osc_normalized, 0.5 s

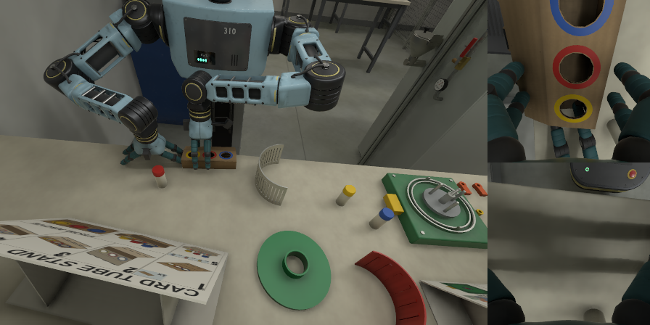R 362 -174 3, -20 -6 -98, -11 99 -4, 112, tips 18 -95 113, 19 91 117, -19 95 113, -19 -94 113. L 349 -26 36, 15 2 -99, 98 11 15, 91, tips 19 54 131, 19 -54 131, -19 -54 131, -19 54 131. Base. Camera 842 79 574, -66 4 -75, -3 100 8

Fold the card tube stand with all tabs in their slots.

[0.000, 0.000, 0.000, 0.000, 0.000, 0.000, -1.00, 0.000, 0.000, 0.000, 0.000, 0.020, -0.022, 0.000, 0.000, 0.000, 0.000, 0.000, 0.000, -0.049, -0.001, -0.013, 0.011, -0.088, 0.006, -0.61, 0.000, 0.000, 0.000, 0.000, 0.000, 0.000, 0.000, 0.000, 0.000, 0.000, 0.000, 0.000, 0.000, 0.000, 0.000]
